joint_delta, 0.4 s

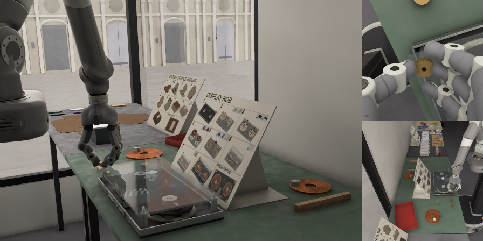R joints -51 33 -7 134 12 16 42, 323 257 936, 0 -1 -100, 96 -29 0, 20, tips 0 -21 175, 30 11 175, 0 23 179, -30 10 175. Torso joints 896. Base. Camera 143 -1006 1292, 33 93 -19, 94 -34 -4

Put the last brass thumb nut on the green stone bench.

R600498603499270497163485t500516493i500500500m500484495r500501500 B500500500
